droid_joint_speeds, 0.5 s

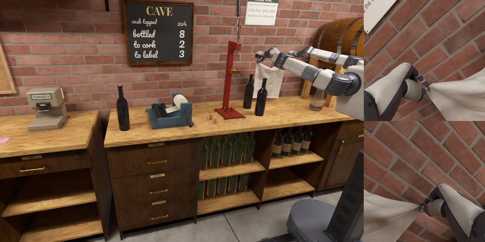R joints 101 15 -88 44 47 -40 48, 879 -134 1287, 59 1 -81, 81 1 59, 0, tips 14 42 126, 16 54 126, 7 45 62, -10 43 56, -22 42 51. L joints 106 18 -102 47 54 -36 54, 876 166 1287, 59 0 -81, -81 -1 -59, 0, tips 15 -39 123, 17 -53 124, 7 -45 63, -10 -43 56, -22 -42 51. Torso joints 759. Base. Camera -735 1271 1480, 89 -23 -39, -24 -97 1

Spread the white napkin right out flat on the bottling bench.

[0.00, 0.00, 0.00, 0.00, 0.00, 0.00, 0.00, 1.00, 0.000, 0.000, 0.000, 0.000, 0.000, 0.000, 0.000, 0.000, 0.000, 0.000, 0.000, 0.000, 0.000, 0.000, 0.000, 0.00, 0.00, 0.00, 0.00, 0.00, 0.00, 0.00, 1.00, 0.000, 0.000, 0.000, 0.000, 0.000, 0.000, 0.000, 0.000, 0.000, 0.000, 0.000, 0.000, 0.000, 0.000, 0.000, 0.000, 0.000, 0.000, 0.000]
